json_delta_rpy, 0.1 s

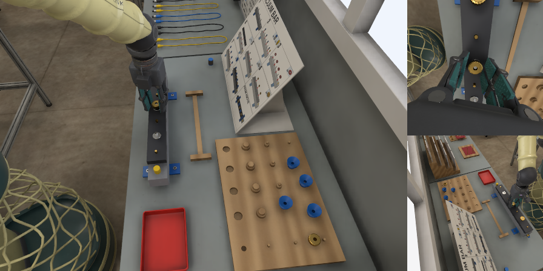R 652 -136 103, 0 0 -100, 74 -67 0, 35. Camera 485 -692 668, 31 52 -80, 84 -54 -3

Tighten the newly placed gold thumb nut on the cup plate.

{"arm": {"rotation": {"roll": 0.0, "pitch": 0.0, "yaw": 11.6}}}
